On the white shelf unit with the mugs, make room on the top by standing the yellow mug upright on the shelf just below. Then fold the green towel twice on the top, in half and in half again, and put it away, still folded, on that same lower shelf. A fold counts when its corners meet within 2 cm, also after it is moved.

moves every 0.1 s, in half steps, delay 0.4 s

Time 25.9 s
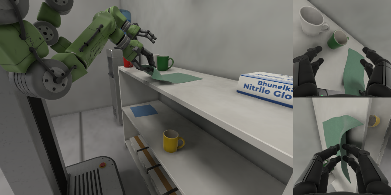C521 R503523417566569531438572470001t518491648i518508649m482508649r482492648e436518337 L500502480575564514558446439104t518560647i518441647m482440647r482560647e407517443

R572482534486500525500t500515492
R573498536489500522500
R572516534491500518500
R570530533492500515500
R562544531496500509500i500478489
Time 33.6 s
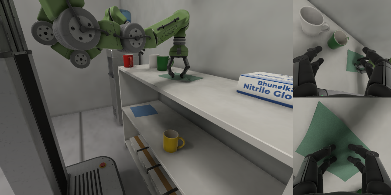C521 R538538433501600500401501515030t518477646i518523646m482522646r482477646e482495384 L500502481575564514558446439104t518560647i518441647m482440647r482560647e407517443

R478504484498466501500m500503501
R478504484499466503500
R479504486499466503500r500501500
R478504484498466501500m500504501
R476504485498464501500r500501500
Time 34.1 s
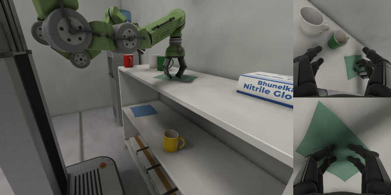C521 R532538429501600500402501480030t518477646i518523646m482522646r482477647e476495380 L500502481575564514558446439104t518560647i518441647m482440647r482560647e407517443

R476504485498464501500
R478504484498466501500
R478504484498466501500r500501500
R478504484500466500500
R478504484500466500500e482494487
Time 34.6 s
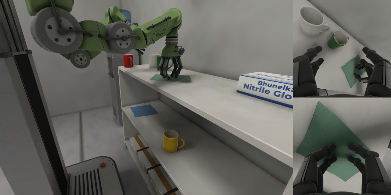C521 R527538426500600500414500450030t518477646i518523646m482523646r482477647e471495376 L500502481575564514558446439104t518560647i518441647m482440647r482560647e407517443

R478504484498464501500e484492486
R478504484498464501500e484494486 Le496498497
R479504486498466501500e485504488
R479504486500466500500e485510490
R481504485500468500500m500503502e485510488
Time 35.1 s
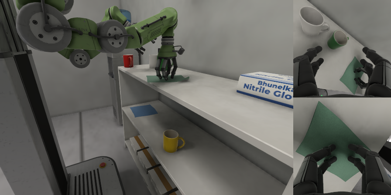C521 R522538423500600500431500427030t518477646i518523646m482523646r482477647e467494373 L500501481575564514558446439104t518560647i518441647m482440647r482560647e407516443

R485504488498474501500e488508490
R486500491498482501500m500504502e493506495
R485484492500490500500e493500495
R484466491501498497500e490496494
R482468491509508491500m500500499r500499500
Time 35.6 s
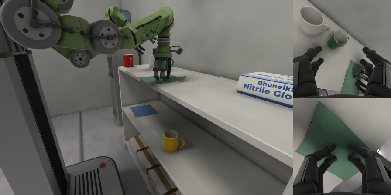C521 R517538420500600500458500409030t518477646i518523646m482522647r482477647e463495369 L500502480575564514558446439104t518560647i518441647m482440647r482560647e407516443

R477484492517516484500m500498499
R474494489519518481500m500497499
R474498489519518481500m500498499
R474500489520520483500
R475498491522520482500
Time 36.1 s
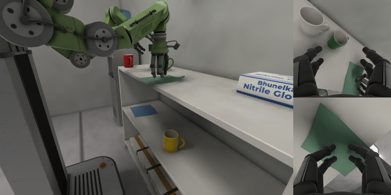C521 R513533418505600505458506409030t518477646i518523646m482525648r482477647e459496366 L500502481575564514558446439104t518560647i518441647m482440647r482560647e407516443

R472498490521520480500
R472498490519520481500
R472498490520520483500
R472500490522518482500
R472500490521518480500
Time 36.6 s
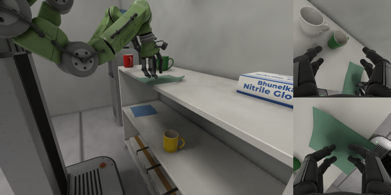C521 R506532416528593522445534424030t518477646i518523646m482523646r482477647e444512352 L500502481575564514558446439104t518560647i518441647m482440647r482560647e407516443

R473500492519520481500
R473500492520520483500
R473500492522520482500
R473500492521520480500
R473502492521520480500
